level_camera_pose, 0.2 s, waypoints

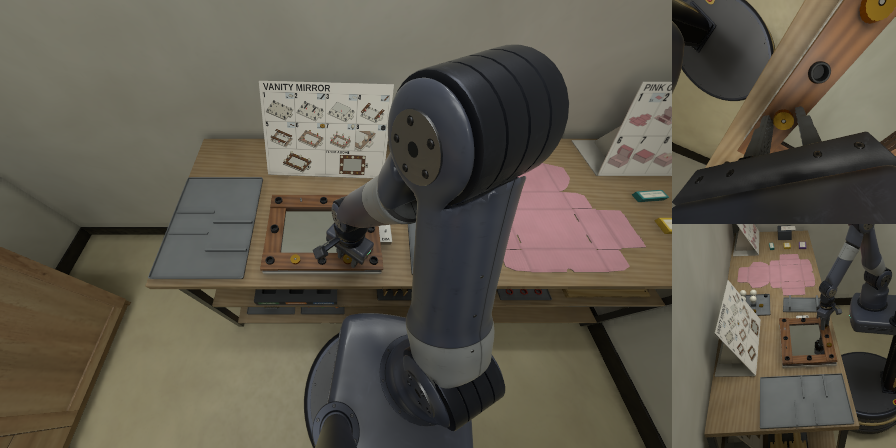R 33 657 300, 0 100 0, -79 0 61, 35. Base. Camera 1515, 0 85 53, 100 0 0
R508664325500600500421500561035 B500500500

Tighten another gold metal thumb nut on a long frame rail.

R508664325500600500402500518035
